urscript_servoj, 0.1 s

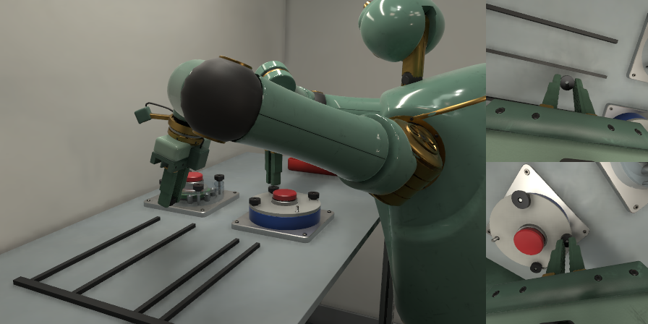R joints 107 11 -72 108 -137 137 169, 439 5 899, 0 0 -100, 85 -53 -1, 9. L joints 151 59 -120 123 122 -91 87, 526 269 918, 31 0 -95, 0 -100 0, 22. Torso joints 146. Base. Camera 5 981 1195, 45 -86 -24, -89 -46 0
servoj([1.8700, 0.1845, -1.2562, 1.8907, -2.3969, 2.3835, 2.9437]) # right
rq_move(235) # right
servoj([2.6277, 1.0291, -2.0937, 2.1425, 2.1260, -1.5800, 1.5162]) # left
rq_move(203) # left
set_torso([0.146])
set_base([0.000, 0.000, 0.0000])

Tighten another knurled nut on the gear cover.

servoj([1.9415, 0.1954, -1.2339, 1.8762, -2.3443, 2.4145, 2.8805]) # right
rq_move(251) # right
servoj([2.6240, 1.0271, -2.0939, 2.1400, 2.1236, -1.5775, 1.5147]) # left
rq_move(255) # left
set_base([0.000, 0.000, -0.0001])
